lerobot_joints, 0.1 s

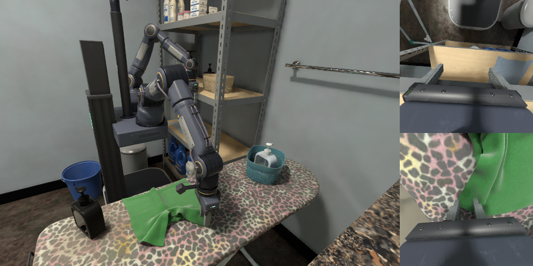R joints 96 49 9 66 -9 45 -73, 51 -738 658, 0 0 -100, 23 97 0, 31. L joints -44 38 -3 99 -16 58 51, 374 -48 892, 0 0 -100, 0 100 0, 110. Torso joints 430. Camera -237 -1126 1197, 50 77 -41, 85 -53 4
{"right_j1.pos": 95.8, "right_j2.pos": 49.0, "right_j3.pos": 8.9, "right_j4.pos": 66.3, "right_j5.pos": -8.6, "right_j6.pos": 45.0, "right_j7.pos": -73.0, "right_grip.pos": 28, "left_j1.pos": -43.6, "left_j2.pos": 37.5, "left_j3.pos": -2.6, "left_j4.pos": 99.2, "left_j5.pos": -15.8, "left_j6.pos": 57.8, "left_j7.pos": 51.4, "left_grip.pos": 100, "t1.pos": 430.3}

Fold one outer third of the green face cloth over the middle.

{"right_j1.pos": 95.8, "right_j2.pos": 49.4, "right_j3.pos": 8.8, "right_j4.pos": 66.2, "right_j5.pos": -8.6, "right_j6.pos": 44.7, "right_j7.pos": -72.9, "right_grip.pos": 28, "left_j1.pos": -43.6, "left_j2.pos": 37.5, "left_j3.pos": -2.6, "left_j4.pos": 99.2, "left_j5.pos": -15.8, "left_j6.pos": 57.8, "left_j7.pos": 51.4, "left_grip.pos": 100, "t1.pos": 430.3}
